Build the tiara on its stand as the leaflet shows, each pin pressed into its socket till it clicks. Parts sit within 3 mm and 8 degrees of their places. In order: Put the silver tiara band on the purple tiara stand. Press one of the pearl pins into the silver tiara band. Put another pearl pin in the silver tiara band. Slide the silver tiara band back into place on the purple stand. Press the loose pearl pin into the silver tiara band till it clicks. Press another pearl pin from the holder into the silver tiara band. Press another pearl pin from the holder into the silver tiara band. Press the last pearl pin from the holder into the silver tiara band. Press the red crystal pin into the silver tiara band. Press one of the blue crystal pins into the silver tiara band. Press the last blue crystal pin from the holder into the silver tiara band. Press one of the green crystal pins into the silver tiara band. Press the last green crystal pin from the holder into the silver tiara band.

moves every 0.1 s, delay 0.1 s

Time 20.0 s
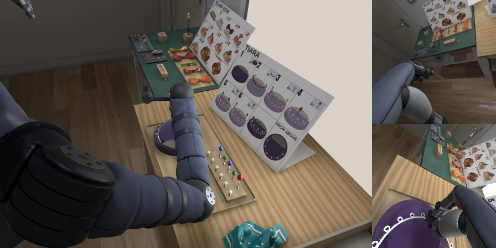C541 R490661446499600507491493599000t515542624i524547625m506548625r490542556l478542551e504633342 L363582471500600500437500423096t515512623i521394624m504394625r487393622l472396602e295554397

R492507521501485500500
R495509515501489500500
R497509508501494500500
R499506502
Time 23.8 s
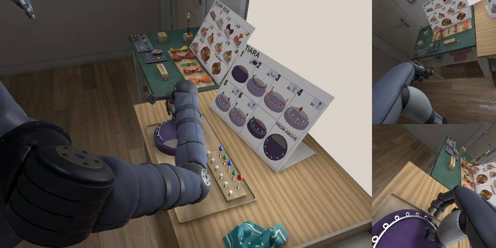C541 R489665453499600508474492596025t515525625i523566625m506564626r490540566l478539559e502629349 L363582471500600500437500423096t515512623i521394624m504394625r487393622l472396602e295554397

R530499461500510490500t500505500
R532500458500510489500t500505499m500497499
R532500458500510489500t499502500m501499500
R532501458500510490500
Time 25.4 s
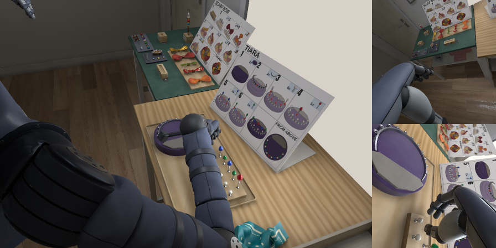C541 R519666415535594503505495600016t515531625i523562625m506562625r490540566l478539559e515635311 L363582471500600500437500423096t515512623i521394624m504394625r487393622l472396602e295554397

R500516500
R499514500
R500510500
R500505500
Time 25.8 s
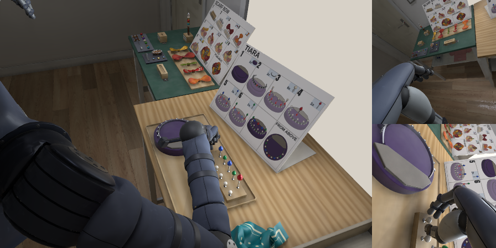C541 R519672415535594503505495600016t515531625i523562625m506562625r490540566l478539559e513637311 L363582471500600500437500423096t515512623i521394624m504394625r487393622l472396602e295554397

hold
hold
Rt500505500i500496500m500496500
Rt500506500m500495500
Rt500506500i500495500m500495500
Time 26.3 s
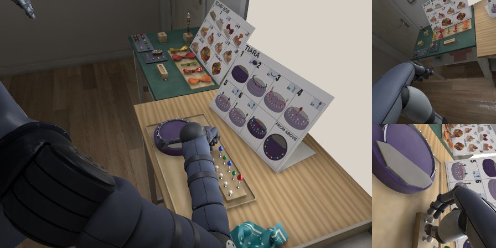C541 R519673415535594503505495600015t515532625i523562625m506562625r490540566l478539559e513637311 L363582471500600500437500423096t515512623i521394624m504394625r487393622l472396602e295554397

Rt500503499i500499500m500499500
Rt501507498i500497499m500497499r500501499l501501499
Rt501508497i499496498m500497498r500500497l501501497
Rm500496498
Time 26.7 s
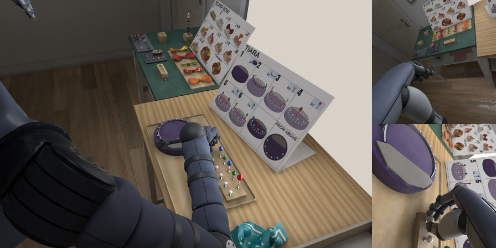C541 R519673415535594503505495600006t515537624i524558625m506558625r490540565l479539559e513637311 L363582471500600500437500423096t515512623i521394624m504394625r487393622l472396602e295554397

Ri499496499r500500497l500500498
Rr500500497l500500498
Rl500500498
Rr500500497l500500498
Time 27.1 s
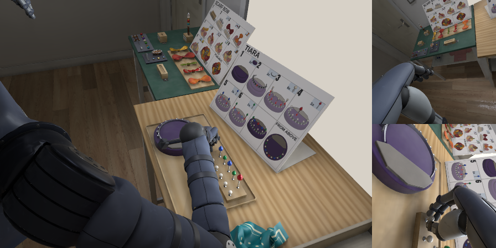C541 R519673415535594503505495600004t515538624i523558625m506557625r490540561l479540555e513637311 L363582471500600500437500423096t515512623i521394624m504394625r487393622l472396602e295554397

R500499500
R500493500r500501498l500501498
R498486501
R488482504501499501500
R476480509502499501500r500501499l500501499
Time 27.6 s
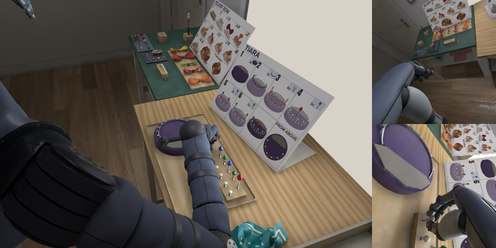C541 R519670415535594503505495600003t515538624i523558625m506556624r490541558l479541553e513637311 L363582471500600500437500423096t515512623i521394624m504394625r487393622l472396602e295554397

R464482514503500501500
R456486516503500501500
R453490518504500501500m500498500r499501499
R454492519504500501500
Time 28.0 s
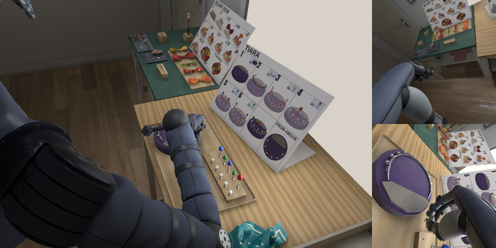C541 R504663421533594507505491599003t515538624i523558625m506556624r490542557l479542552e509639319 L363582471500600500437500423096t515512623i521394624m504394625r487393622l472396602e295554397

R455494517504500501500
R457496516504500501500e478506521
R462499514503500501500
R469500511502500501500
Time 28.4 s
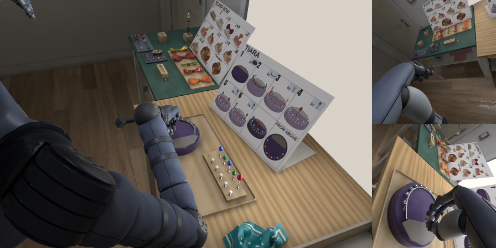C541 R484660429532594513505485599003t515538624i523558625m506556625r490542557l478542552e498643328 L363582471500600500437500423096t515512623i521394624m504394625r487393622l472396602e295554397

R479504507502499501500
R488505504
R496505502
R499504501
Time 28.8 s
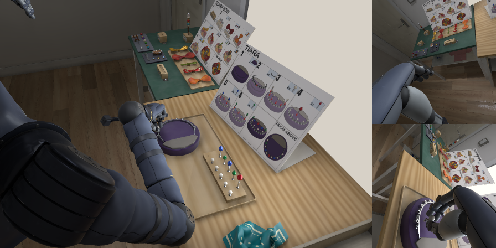C541 R474661433531594515504482598003t515538624i523558625m506556625r490542557l478542552e492645332 L363582471500600500437500423096t515512623i521394624m504394625r487393622l472396602e295554397

hold
R500501500
hold
hold
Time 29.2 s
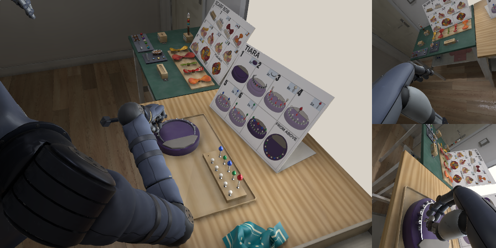C541 R474662433531594515504482598003t515538624i523558625m506556625r490542557l478542552e492645332 L363582471500600500437500423096t515512623i521394624m504394625r487393622l472396602e295554397

Rt500505499i499495499m500498499
hold
R500501499
R500502499501500501500
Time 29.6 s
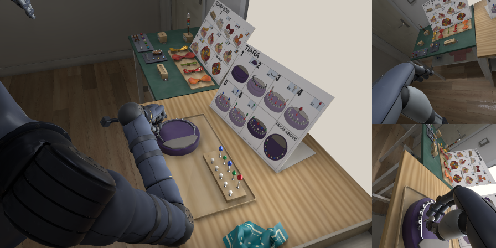C541 R474663433530594515504482598003t515538624i523557626m506556625r490542557l478542552e492645332 L363582471500600500437500423096t515512623i521394624m504394625r487393622l472396602e295554397

R501502499502500503500t501507498m500497499
R501503498502501504500
R501503499502500504500
R500501500502500502500
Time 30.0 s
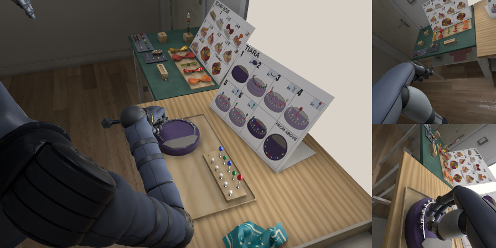C541 R474664433527595518506480598003t515538624i523557626m506556625r490542557l478542552e492646330 L363582471500600500437500423096t515512623i521394624m504394625r487393622l472396602e295554397

R500500500t501506499m500498499
Rt501505499
Rr500500501
Rt500504499i500497499m500499500r500500502l500499501
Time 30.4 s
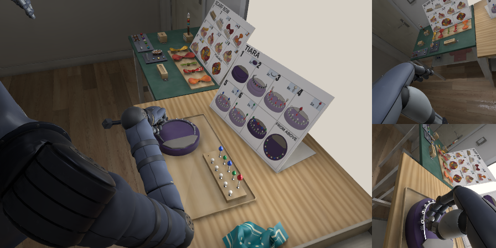C541 R474664433526595519506479598003t515538625i523557626m506556625r490542557l478542552e492646329 L363582471500600500437500423096t515512623i521394624m504394625r487393622l472396602e295554397

R500500500499500502500t500503499i500498499r500499503l500499502
R500501500497500504500t500502499m500500499r500499503l501499503
R501502501m500500499r500499503l501499503
R502503502i500499500r500499503
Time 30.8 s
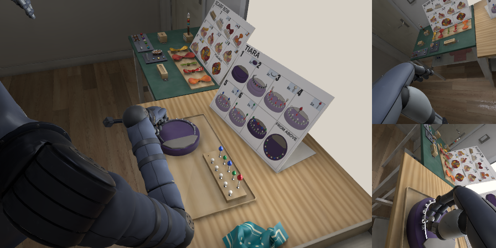C541 R474664433522596516506482598004t515537624i524557625m506556625r490541560l479540554e492646330 L363582471500600500437500423096t515512623i521394624m504394625r487393622l472396602e295554397

R501503501t501506499i499497499m500498500
R501503501t501508498i499495498m500497499r500501499l500500499
R501503500r500500497l500500498
Rt501506498r500500497
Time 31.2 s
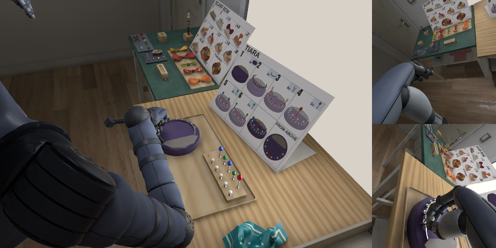C541 R475666433522596517506482598003t515538624i524557625m506556625r490541561l479540555e492646330 L363582471500600500437500423096t515512623i521394624m504394625r487393622l472396602e295554397

Ri499496499r500501497l500501498
R500501500t501505498
Rt502506498
R500502500
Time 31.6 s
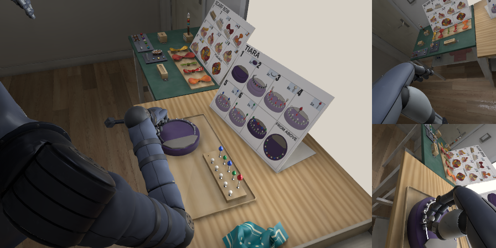C541 R475666433522596517506482598003t515538624i524557625m506556625r490542558l478541553e492646330 L363582471500600500437500423096t515512623i521394624m504394625r487393622l472396602e295554397

Rt501505499
R501502499t500502500i500499500m500499500
R501500500499500501500t500499500i500501500m500501500
R501495502496500504500t500498500i500502500m500503500
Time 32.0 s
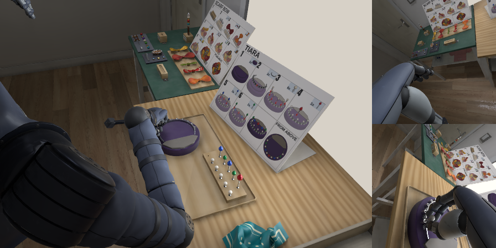C541 R475666433522596516506482598003t515538624i524557626m506556625r490542558l478541553e492646330 L363582471500600500437500423096t515512623i521394624m504394625r487393622l472396602e295554397

R502489504493499507500t500500499i500499500m500501500
R502488504492499509500t500499500i500501500m500501500
R502491502492499510500t500504501i500495500m500497501r500498508l500498507
R501495501493499508500i499494500m500496501
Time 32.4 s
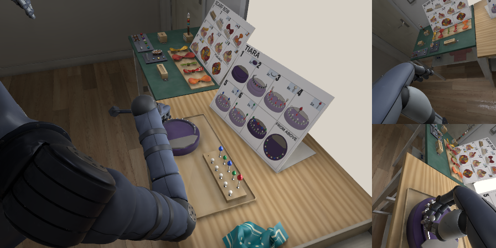C541 R475663434511599507507493599006t515537624i524558626m506557625r490542558l478541553e493643334 L363582471500600500437500423096t515512623i521394624m504394625r487393622l472396602e295554397

R501497501496499504500t500503500i499493499m500496500
R500500500t501505499i499497499m500499500
R500502500t501510496i499496498m500498498r500500499l501500500
R500504499t502515495i499495498m500496498r500500497l501500497
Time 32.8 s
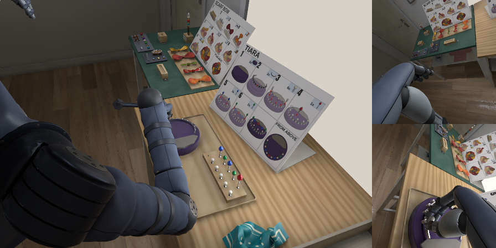C541 R475662434506600501506498600003t514537626i524555626m506555626r490540566l478539560e494642337 L363582471500600500437500423096t515512623i521394624m504394625r487393622l472396602e295554397

R500506499t502515495i498492497m499494497
R500506499r500500497
R501505499t502510497i498491497r500500497l501500497
R501505499m500498499
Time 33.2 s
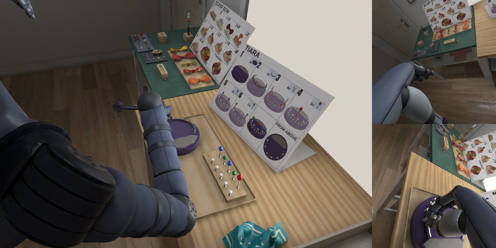C541 R475664434506600502506498600000t514543624i524555626m506552624r490540562l479539557e494642336 L363582471500600500437500423096t515512623i521394624m504394625r487393622l472396602e295554397

R500505499r500500497
R500504499t502511496i498493497m500497498r500501497l500500498
R500504499
hold
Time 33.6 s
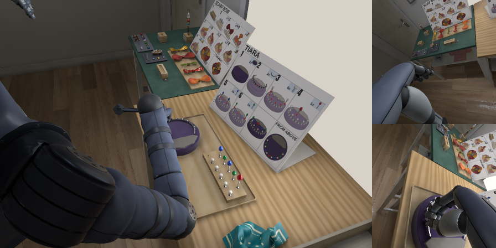C541 R475666433506600502506498600000t514543624i525554625m506552624r490540559l479539554e493643335 L363582471500600500437500423096t515512623i521394624m504394625r487393622l472396602e295554397

Rr500501498l500501499
Rt501502499i499498500m500499500
Rr500501499l500501499
R501500500501500501500r500501499l500501499
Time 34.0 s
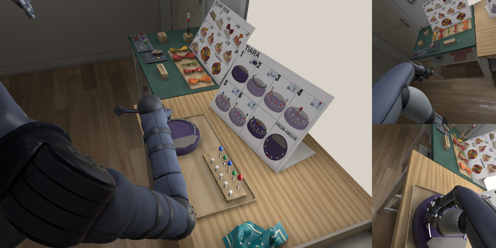C541 R475667433506600502506498600000t515548622i524551625m506552624r490541557l479540552e493643335 L363582471500600500437500423096t515512623i521394624m504394625r487393622l472396602e295554397

R501500499505500501500
R501500497510501501500l500501499
R501501495514501501500r500501500
R501501495515500502500
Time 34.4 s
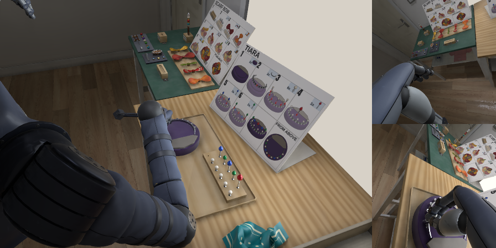C541 R475667433504599512507488599000t515547622i523550625m506552624r490542556l479541551e493645331 L363582471500600500437500423096t515512623i521394624m504394625r487393622l472396602e295554397

R501502495515500502500
R500502496513500501500e500506475
R499501497508500501500t501504499
hold
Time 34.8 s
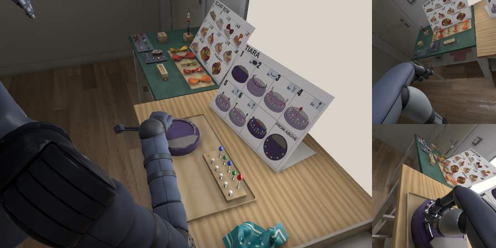C541 R475667432503595532507468595000t515547622i523550625m506552624r490543556l479541551e493649319 L363582471500600500437500423096t515512623i521394624m504394625r487393622l472396602e295554397

Rl500501500
Rr500500499
L501501500
L504505501500502499500
L509510503501506498500
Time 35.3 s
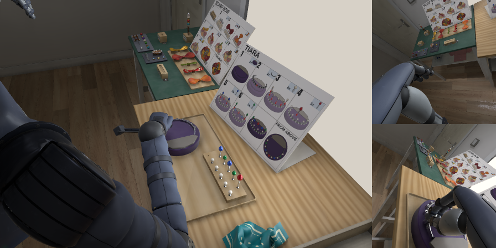C541 R475667432502595533507467594000t515548623i523551625m506552624r490543556l479542551e493649318 L363582471500600500437500423096t515512623i521394624m504394625r487393622l472396602e295554397

L517519506501510497500
L524527508501513496500
L528533510502516495500
L530536511502518494500
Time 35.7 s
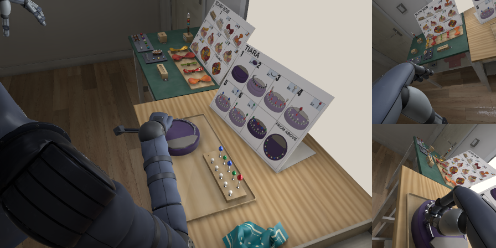C541 R475667432502595533507467594000t515548623i523551625m506552624r490543555l479542551e493649318 L371590473504600501427504432096t515512623i521394624m504394625r487393622l472396602e296558402

L531536510502518494500
L531536510502517494500
L531536510503517494500
L531536510503518494500
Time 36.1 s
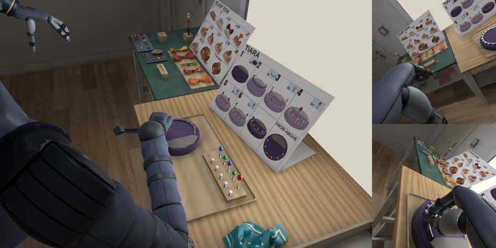C541 R475667432502595533507467594000t515548623i523551625m506552624r490543555l479542551e493649318 L384606478513599501412512454096t515512623i521394624m504394625r487393622l472396602e299564413

L531536511502518495500
L531537512502518495500
L531537511502518494500
L531537511502517494500
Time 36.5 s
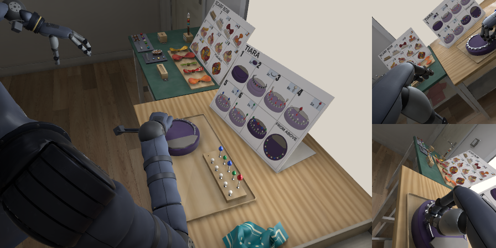C541 R475667432502595533507467594000t515548623i523551625m506552624r490543555l479542551e493649318 L398622483522598499404521480096t515512623i521394624m504394625r487393622l472396602e308572427

L531536511503517494500
L531535510503517494500
L528532509502516495500
L524527508502513496500
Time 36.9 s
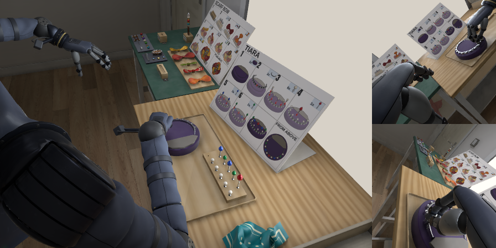C541 R475667432502595533507467594000t515548623i523551625m506552624r490543555l479542551e493649318 L412638487530595495405530507096t515512623i521394624m504394625r487393622l472396602e321582440

L517519506502509497500
L510512503501506498500
L504505501
hold
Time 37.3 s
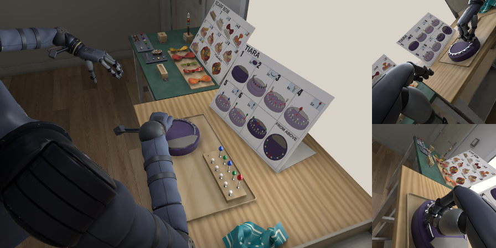C541 R475667432502595532508467594000t515548623i523551625m506552624r490543555l479542551e493649318 L421647490533594492409535522096t515512623i521394624m504394625r487393622l472396602e332591446

L500500500
hold
hold
R499500499502500499500
R498500499504500498500
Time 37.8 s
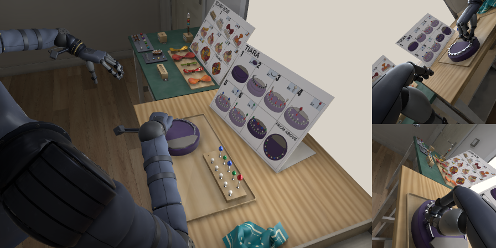C541 R475667432502594533507467594000t515548623i523551625m506552624r490543555l479542551e493649318 L421647490534594492409535522096t515512623i521394624m504394625r487393622l472396602e333591446

R498501498504500497500
R498501498504500498500
R499502500
hold
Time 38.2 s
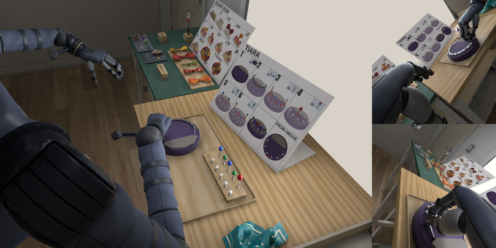C541 R474667431505592538506461592000t515548623i523551625m506552624r490543555l479542551e491650315 L421647490534594492409535522096t515512623i521394624m504394625r487393622l472396602e333591446

R500501500
hold
Rm500498499
Rt501504498i499497499
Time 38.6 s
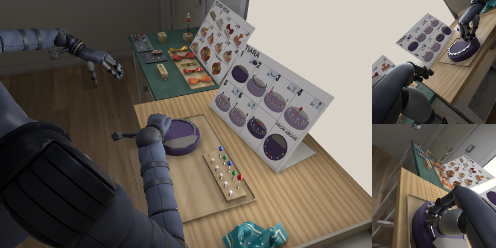C541 R474668432505592539506461592000t515548623i523550625m506552624r490543555l479542551e491650315 L421647490534594492409535522096t515512623i521394624m504394625r487393622l472396602e333591446

R500501500t501505498
hold
R500502500
hold
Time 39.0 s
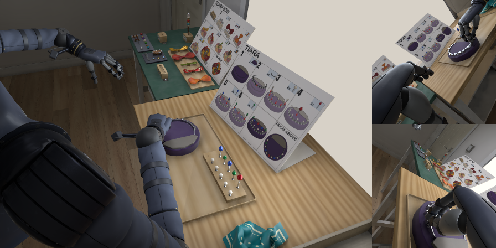C541 R474668432505592539506461592000t515548622i523550625m506552624r490543555l479542551e491650315 L421647490534594492409535522096t515512623i521394624m504394625r487393622l472396602e333591446

R501502500t501501500i500499499m500499500r500500501l500499501
Rr500499502l500499502
R500502500r500499503
Rl500499502
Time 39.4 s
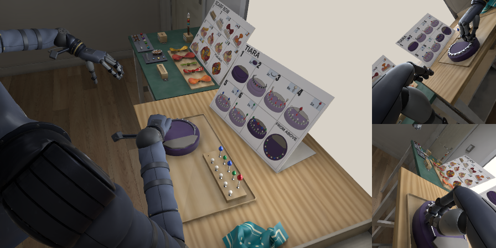C541 R474668431505592539506461592000t515548622i523550624m506552624r490542557l479541552e491650314 L421647490534594492409535522096t515512623i521394624m504394625r487393622l472396602e333591446

hold
R500501500r500500501
R500500499
R500500498
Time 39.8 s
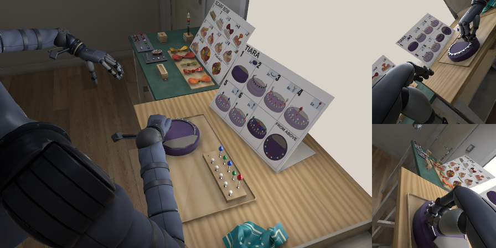C541 R474668431505592539506461592000t515548622i523550624m506552624r490542559l479540554e490650314 L421647490534594492409535522096t515512623i521394624m504394625r487393622l472396602e333591446

R500500497t501498500i500501500m501500500r500499502l500500502
R500499496t500493501i500504500m501502500r500499505l500499504
Rt500490502i500505501m501504501r500498506l500499505
Ri500505501r500499505l500499504
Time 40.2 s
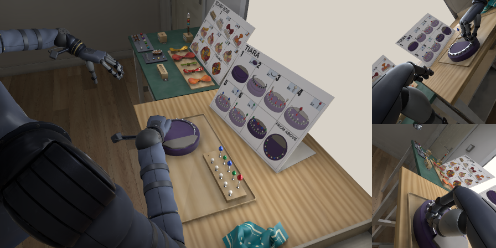C541 R474668430505592538506461592000t515544623i523552624m506555625r490541563l479540557e491650313 L421647490534594492409535522096t515512623i521394624m504394625r487393622l472396602e333591446

Ri500504501
R500500500i500504501
hold
Rm499499499
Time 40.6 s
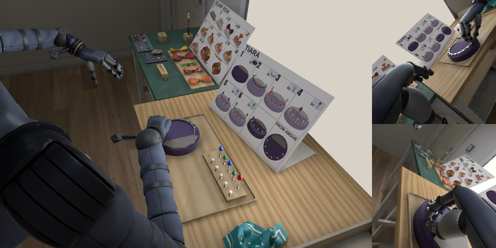C541 R474668430505592538506461592004t515538625i523556625m507558626r490540566l479539560e491650313 L421647490534594492409535522096t515512623i521394624m504394625r487393622l472396602e333591446

Rt500504500i501499501m500495499
Rt500505500i500496500m500493499
R501500501t500505500i500495500
Rt500503499i500498500m500498499
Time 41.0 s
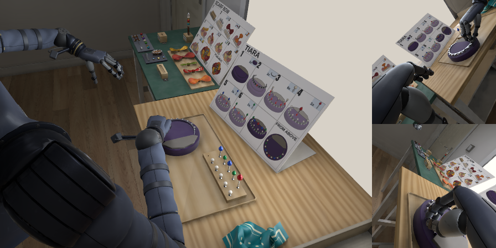C541 R474668430505592538506461592000t515541625i524553625m506554626r490540566l479539560e491650313 L421647490534594492409535522096t515512623i521394624m504394625r487393622l472396602e333591446

R500501500t501508498i499497499m500496498r500500498l500500499
R500501500t501513496i498495498m499494497r500500497l501500497
Rt502515494i498493497m499493496r500500497
Rr500500497l501500497
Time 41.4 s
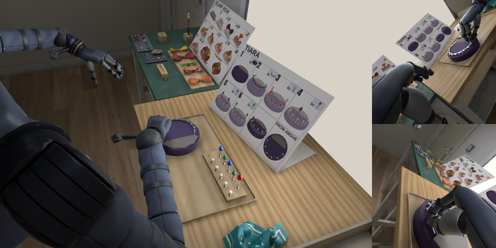C541 R474668430505592539506461592000t514545624i523551625m506553625r490540564l479539558e491650313 L421647490534594492409535522096t515512623i521394624m504394625r487393622l472396602e333591446

Rm500493497r500500497l500500497
Rr500500497
Rt502514495m500493497r500500497l500500498
R500500501t503519492i498491496m499491495r500501497l500501498
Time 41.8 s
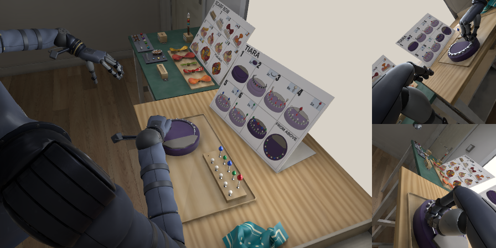C541 R474668430505592538506461592000t515545624i524551625m506552625r490540560l479539554e491650313 L421647490534594492409535522096t515512623i521394624m504394625r487393622l472396602e333591446

Rl500501498
R500501502t503519491i497491496r500501498
R500501502m500491495r500501498l500501499
R500501501l500501499
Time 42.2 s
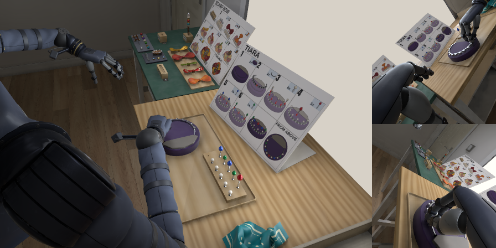C541 R474669431505592538506461592000t514547623i524551625m505552625r490541558l479540552e491650314 L421647490534594492409535522096t515512623i521394624m504394625r487393622l472396602e333591446

R500501501r499501499
Rr499501499l500501499
hold
Rr500501499
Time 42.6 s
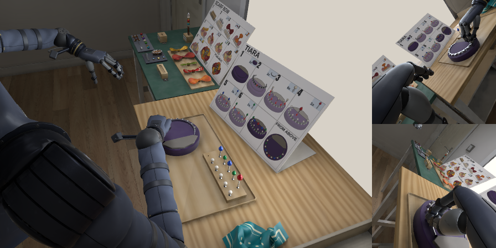C541 R474669431505592538506461592000t515546623i523551625m506552625r490542556l478542551e490650314 L421647490534594492409535522096t515512623i521394624m504394625r487393622l472396602e333591446

hold
hold
R501501499
R501501498
R500500497
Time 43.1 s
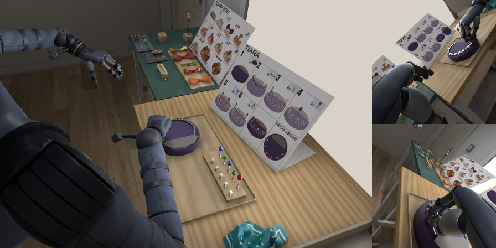C541 R474669431505592539506461592000t515546623i523551625m506552625r490543556l478542551e490650314 L421647490534594492409535522096t515512623i521394624m504394625r487393622l472396602e333591446

R500500497
R500500498t503518492
hold
hold
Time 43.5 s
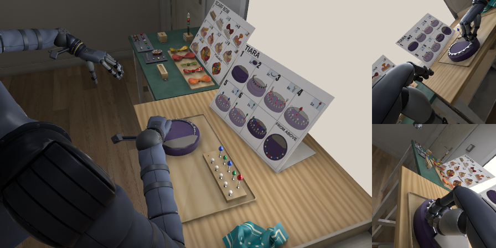C541 R474669430505592538506461592000t515546623i523551625m507553625r490543556l478542551e491650313 L421647490534594492409535522096t515512623i521394624m504394625r487393622l472396602e333591446

hold
R500499500
R500498500
hold
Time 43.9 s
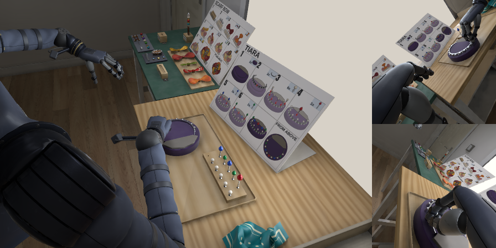C541 R474669430505592538506461592000t514546623i523551625m507553625r490543556l478542551e491650313 L421647490534594492409535522096t515512623i521394624m504394625r487393622l472396602e333591446

hold
hold
R500500502t505528484i496485493m498485491r500500501l500500501
R500501503t506537476i495481490m498481488
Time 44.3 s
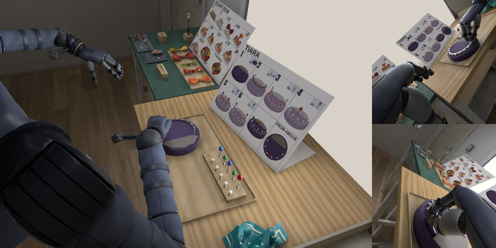C541 R474668430505592538506461592000t515546623i523551625m507552625r490543556l478542551e491650313 L421647490534594492409535522096t515512623i521394624m504394625r487393622l472396602e333591446

R500501503t506537476m498481488
R500500502t504528483i494488494m498484491r500501499l500500499
R500500501t503520490i496491496m499488494r500501498
Rt503516492i497492497m500490495
